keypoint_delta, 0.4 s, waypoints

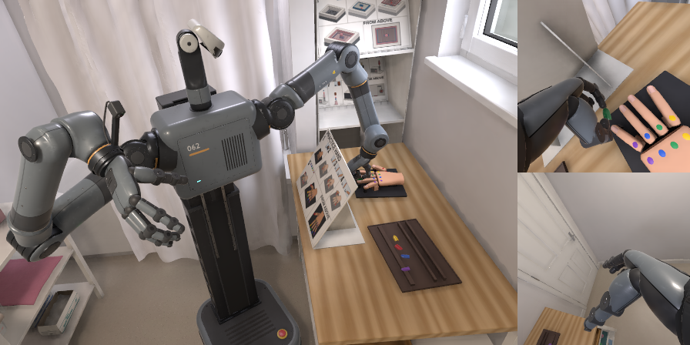R -188 377 483, 79 59 15, 2 22 -98, 96, tips 17 -13 122, 29 106 123, 6 107 125, -18 107 121. L 328 875 1178, 26 97 -2, 95 -26 -18, 10, tips 17 -27 108, 25 -63 109, 6 -44 67, -13 -41 60. Base. Camera 953, -6 56 83, 99 11 0

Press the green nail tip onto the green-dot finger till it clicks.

R500500500 L493517557502499518521496506t501497499i500503499m500500500r500500500 B500500500
